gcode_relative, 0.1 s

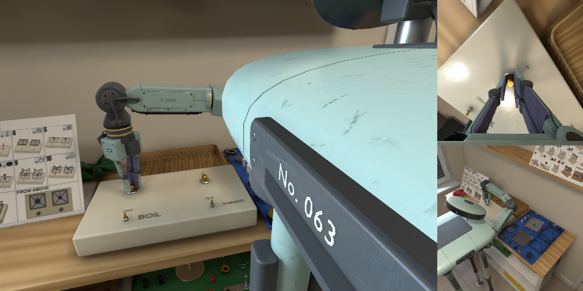R 536 404 92, -1 0 -100, 80 -60 -1, 15. Base. Camera -74 233 443, 91 -13 -39, -15 -99 -4

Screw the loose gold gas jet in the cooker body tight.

G91 G1 X0.0 Y0.0 Z0.0 A-0.2 B0.0 C-11.0 S10.1
